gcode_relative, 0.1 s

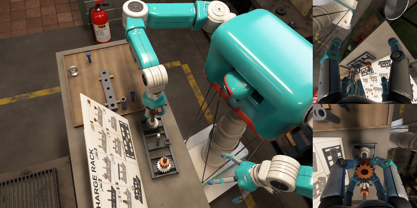R 413 -132 142, 0 0 -100, -46 89 0, 30, tips 0 -22 123, 22 0 122, 0 21 123, -21 0 123. L 351 231 189, 18 -36 -92, 33 90 -28, 126, tips 0 73 123, 73 0 123, 0 -73 123, -73 0 123. Camera 699 290 1005, -31 -43 -85, -85 53 3

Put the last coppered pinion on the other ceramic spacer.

T1 G91 G1 X0.5 Y-0.1 Z-2.4 A0.0 B0.0 C0.0 S15.3
